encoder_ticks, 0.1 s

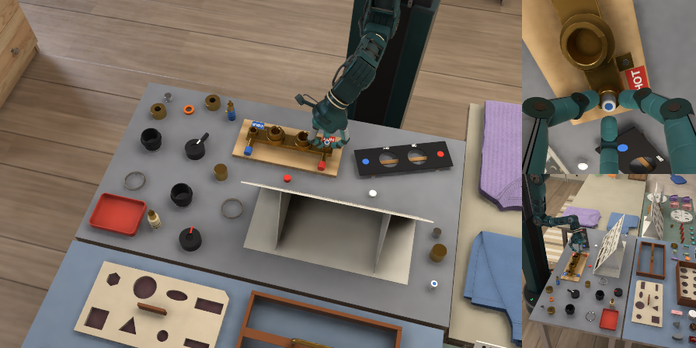R joints -5 -14 124 -26 -79 -140, 343 -25 64, 0 0 -100, -79 61 0, 25, tips 0 -21 152, 18 10 152, -18 10 152. Torso joints 763. Base. Camera 1197 227 1321, -46 -25 -85, -43 90 -3
1993,1886,3461,1751,1144,457,25,0,-21,152,18,10,152,-18,10,152,763,0,0,2048

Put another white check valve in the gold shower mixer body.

1993,1887,3463,1751,1141,456,25,0,-21,152,19,10,152,-18,11,152,763,0,0,2048
